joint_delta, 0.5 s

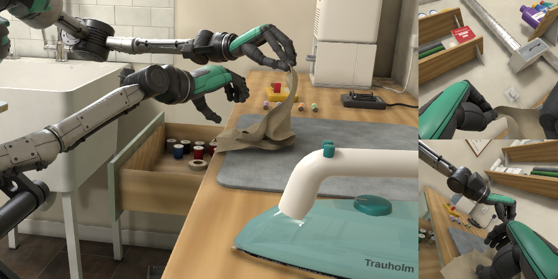R joints 45 13 -60 98 -165 28 -156, 510 196 248, 41 54 -73, 45 58 68, 41, tips 15 17 125, 21 72 125, 4 73 125, -13 74 122, -27 77 110. L joints 28 60 -26 103 14 3 48, 628 246 333, 77 -38 -52, -46 23 -86, 0, tips 22 -43 124, 17 -52 126, 5 -43 122, -13 -47 121, -28 -49 109. Torso joints 245. Camera 607 -720 471, -13 94 -31, 99 15 3

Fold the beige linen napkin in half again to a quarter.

R511439492410497465481486t500511499i500495500m500496500r500497500l500495500 L500500500500500501500500t496481491i503516494m500500500r500500500l500499500
